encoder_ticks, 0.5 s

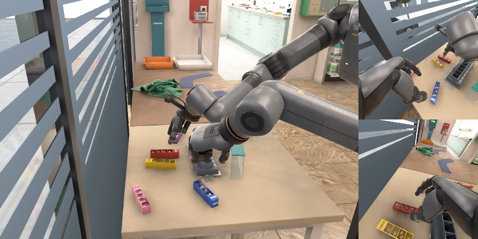R joints 58 6 -60 50 18 -100 155, 686 -71 85, 40 -1 -92, -10 -99 -3, 28, tips 17 15 124, 26 77 125, 6 44 75, -13 40 67. L joints 23 54 -19 105 73 -62 20, 598 217 174, -13 -40 -91, -95 31 0, 28, tips 17 -15 124, 26 -77 125, 6 -44 75, -13 -40 67. Torso joints 696. Base. Camera 693 850 552, -3 -91 -40, -100 3 1
2712,2114,1365,2622,2249,907,3808,28,17,15,124,26,77,125,6,44,75,-13,40,67,2305,2663,1832,3248,2875,1345,2276,28,17,-15,124,26,-77,125,6,-44,75,-13,-40,67,696,0,0,2048

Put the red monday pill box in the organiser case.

2723,2081,1368,2549,2259,933,3842,28,17,15,124,26,77,125,6,44,75,-13,40,66,2305,2663,1832,3248,2875,1345,2276,28,17,-15,124,26,-77,125,6,-44,76,-13,-40,67,696,0,0,2048
